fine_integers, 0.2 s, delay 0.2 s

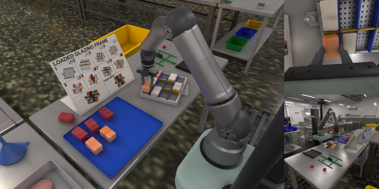R 532 -155 71, 0 0 -100, -96 -29 0, 41. Base. Camera -8 547 749, 48 -58 -65, -78 -63 -1
53238,-15500,7113,-25174,18766,-51,4101,0,0,0

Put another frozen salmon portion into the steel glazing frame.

53259,-15615,5674,-25175,18770,-57,3923,-1,0,0
